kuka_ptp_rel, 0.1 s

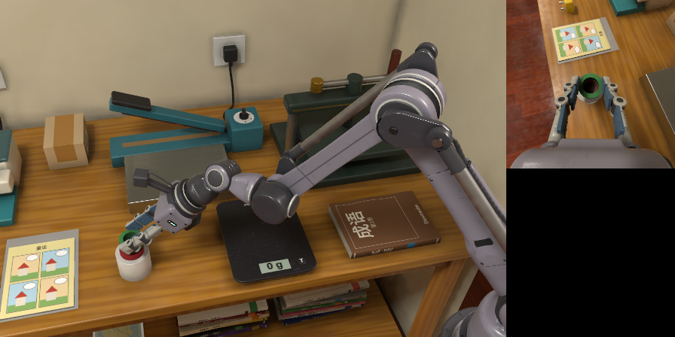R joints -1 45 146 26 50 143, 633 90 100, 63 35 -69, 48 -88 0, 39. Camera 113 537 861, 38 -64 -67, -85 -52 2

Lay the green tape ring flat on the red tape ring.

PTP_REL {A1 -0.06, A2 0.29, A3 0.26, A4 -0.04, A5 -0.02, A6 0.07}
GRIP(27.1)
